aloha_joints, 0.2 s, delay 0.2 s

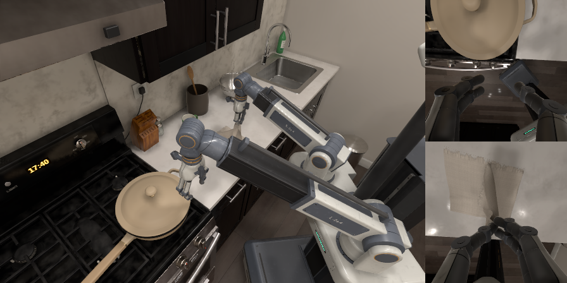R joints 47 108 53 -3 -108 79, 352 -505 164, -3 -3 -100, -59 -80 4, 0, tips 0 -6 146, 12 4 147, -12 4 147. L joints -18 115 230 0 -115 63, 609 -13 293, 0 1 -100, -71 -71 0, 51, tips 0 41 146, 12 -28 147, -12 -28 147. Torso joints 665. Camera 610 447 952, -9 -71 -69, -99 11 2
[-0.319, 2.010, 0.230, -0.006, -2.011, 1.102, 0.41, 0.000, 0.041, 0.146, 0.012, -0.028, 0.147, -0.012, -0.028, 0.147, 0.814, 1.889, 0.053, -0.045, -1.888, 1.377, 0.00, 0.000, -0.006, 0.146, 0.012, 0.004, 0.147, -0.012, 0.004, 0.147, 0.665]

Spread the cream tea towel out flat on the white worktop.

[-0.436, 2.004, 0.225, -0.008, -2.000, 0.947, 0.26, 0.000, 0.030, 0.145, 0.012, -0.020, 0.146, -0.012, -0.020, 0.146, 0.893, 1.886, 0.061, -0.049, -1.897, 1.593, 0.00, 0.000, 0.001, 0.143, 0.012, -0.002, 0.145, -0.012, -0.002, 0.145, 0.665]
